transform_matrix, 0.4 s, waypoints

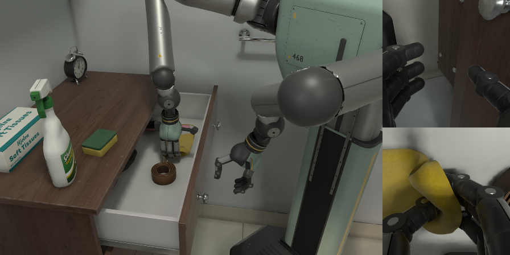R 353 -365 36, -7 -7 -100, 72 69 -10, 5, tips 0 -10 145, 23 -1 145, 0 12 149, -23 2 145. L 324 -95 81, 30 -31 -90, 62 -66 43, 50, tips 0 34 144, 23 -33 146, 0 -33 146, -23 -33 146. Camera 844 451 739, -49 -69 -53, -82 58 -1
right matrix: -0.694 0.716 -0.069 0.353 0.720 0.691 -0.069 -0.365 -0.001 -0.098 -0.995 0.036; gripper: 0.005; thumb: 0.000 -0.010 0.145; index: 0.023 -0.001 0.145; middle: 0.000 0.012 0.149; ring: -0.023 0.002 0.145
left matrix: 0.726 0.621 0.295 0.324 0.688 -0.658 -0.307 -0.095 0.003 0.426 -0.905 0.081; gripper: 0.050; thumb: 0.000 0.034 0.144; index: 0.023 -0.033 0.146; middle: 0.000 -0.033 0.146; ring: -0.023 -0.033 0.146

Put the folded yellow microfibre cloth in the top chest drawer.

right matrix: -0.694 0.716 -0.070 0.353 0.720 0.691 -0.069 -0.365 -0.001 -0.098 -0.995 0.036; gripper: 0.014; thumb: 0.000 -0.018 0.144; index: 0.023 0.016 0.147; middle: 0.000 0.015 0.147; ring: -0.023 0.014 0.146
left matrix: 0.726 0.621 0.295 0.324 0.687 -0.658 -0.307 -0.095 0.004 0.426 -0.905 0.081
